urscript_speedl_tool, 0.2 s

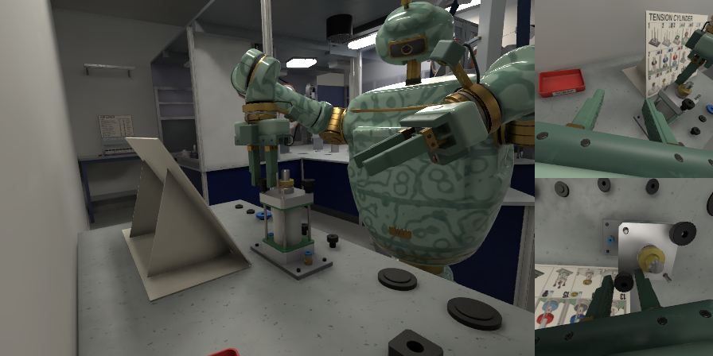R -12 108 570, 0 100 -1, 75 -1 -66, 31. L 136 54 385, -90 43 9, 10 0 99, 56. Base. Camera 1125, -1 18 98, 100 5 0

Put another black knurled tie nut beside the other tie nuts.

speedl(in_tool([0.003, 0.000, -0.002, 0.01, 0.00, 0.58]), a=5) # right
rq_move(166) # right
speedl(in_tool([0.000, 0.000, 0.000, 0.00, 0.00, 0.00]), a=5) # left
rq_move(126) # left
set_base([0.000, 0.000, 0.00])
